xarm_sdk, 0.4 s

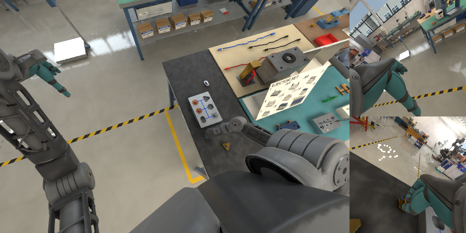R 158 -291 42, 0 0 -100, 37 93 0, 7, tips 15 33 124, 15 65 125, 7 45 63, -10 42 56. L 642 154 478, 0 0 -100, -100 0 0, 96, tips 15 12 123, 21 -106 124, 4 -106 125, -13 -107 122. Base. Camera 202 -30 835, 25 -18 -95, -59 -81 0
right.set_servo_cartesian([158.2, -290.6, 42.4, 180.0, 0.1, 158.0])
right.set_gripper_position(58)
right.move_thumb(15.3, 33.4, 124.1)
right.move_index(15.2, 65.4, 125.3)
right.move_middle(6.7, 44.5, 63.2)
right.move_ring(-10.0, 42.3, 55.9)
left.set_servo_cartesian([641.7, 153.7, 477.8, 180.0, 0.0, -90.0])
left.set_gripper_position(850)
left.move_thumb(15.1, 12.0, 123.1)
left.move_index(21.1, -105.7, 124.2)
left.move_middle(4.0, -106.2, 125.3)
left.move_ring(-12.5, -106.9, 121.5)
base.move(0.0, 0.0, 0.0)

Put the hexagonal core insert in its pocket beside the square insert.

right.set_servo_cartesian([164.4, -297.8, 74.3, 180.0, 0.1, 155.7])
right.set_gripper_position(0)
right.move_thumb(16.4, 43.4, 121.2)
right.move_index(16.3, 56.5, 123.1)
right.move_middle(6.7, 44.6, 63.1)
right.move_ring(-9.9, 41.9, 56.5)
left.set_servo_cartesian([641.7, 153.6, 477.9, 180.0, 0.0, -90.0])
base.move(0.0, -0.1, 0.0)
